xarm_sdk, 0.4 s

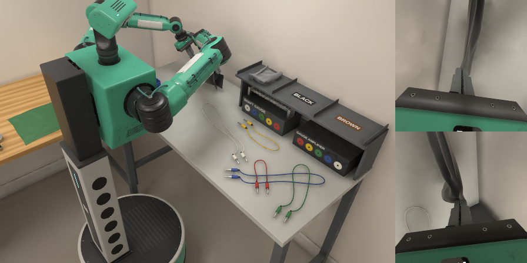R 704 116 972, 34 -28 -90, 93 -2 36, 2. L 705 335 972, 35 -26 -90, -93 0 -36, 2. Base. Camera -406 -1060 1891, 49 59 -64, 77 -64 0
right.set_servo_cartesian([704.1, 116.2, 972.3, 158.0, 15.0, 82.8])
right.set_gripper_position(14)
left.set_servo_cartesian([704.7, 335.3, 971.8, -158.1, -13.8, -95.4])
left.set_gripper_position(15)
base.move(0.0, 0.0, 0.0)

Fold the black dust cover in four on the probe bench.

right.set_servo_cartesian([673.1, 115.1, 944.0, 158.0, 17.0, 81.8])
right.set_gripper_position(0)
left.set_servo_cartesian([673.6, 334.7, 942.5, -158.1, -13.8, -95.4])
left.set_gripper_position(1)
base.move(0.1, 0.0, 0.0)
